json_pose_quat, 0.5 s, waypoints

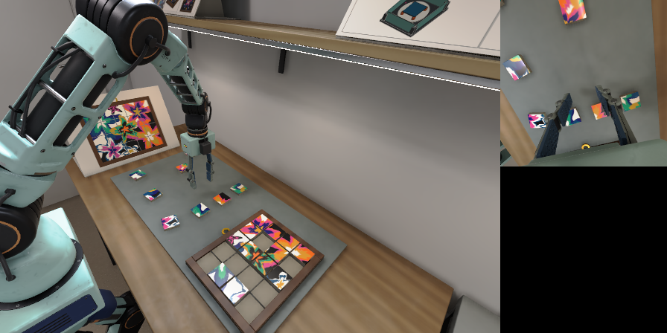R 488 138 76, 0 -1 -100, 100 -1 0, 58. Base. Camera 127 -456 598, 59 58 -56, 73 -69 6
{"arm": {"position": [0.488, 0.138, 0.076], "rotation": [0.004, 0.710, 0.704, -0.001], "gripper": 0.058}, "base": [0.000, 0.000, 0.000]}

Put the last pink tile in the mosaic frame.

{"arm": {"position": [0.513, 0.299, 0.064], "rotation": [0.004, 0.713, 0.701, -0.001]}}
